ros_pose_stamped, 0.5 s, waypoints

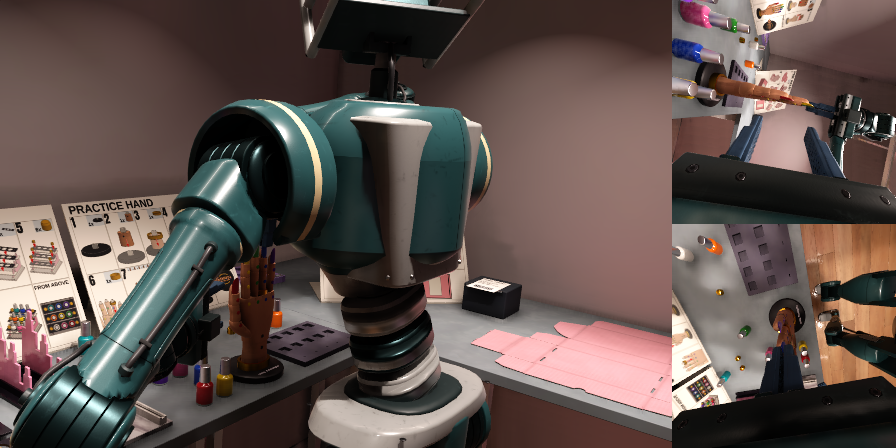R 347 -129 261, 4 0 -100, -100 -1 -4, 2. L 290 44 183, 38 -93 0, 0 0 100, 56. Base. Camera -479 772 527, 58 -79 -18, -79 -60 7
right_pose: {position: {x: 0.3471, y: -0.1286, z: 0.2611}, orientation: {x: -0.709, y: 0.705, z: -0.015, w: 0.015}}
right_gripper: {position: 0.0023}
left_pose: {position: {x: 0.2899, y: 0.0441, z: 0.1828}, orientation: {x: 0.693, y: 0.137, z: 0.136, w: 0.694}}
left_gripper: {position: 0.0557}
base: {forward: 0.0000, left: 0.0000, turn_left: 0.000}

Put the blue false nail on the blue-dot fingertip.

right_pose: {position: {x: 0.3462, y: -0.1294, z: 0.2533}, orientation: {x: -0.709, y: 0.705, z: -0.015, w: 0.016}}
right_gripper: {position: 0.0035}
left_pose: {position: {x: 0.2906, y: 0.0443, z: 0.1826}, orientation: {x: 0.693, y: 0.137, z: 0.136, w: 0.695}}
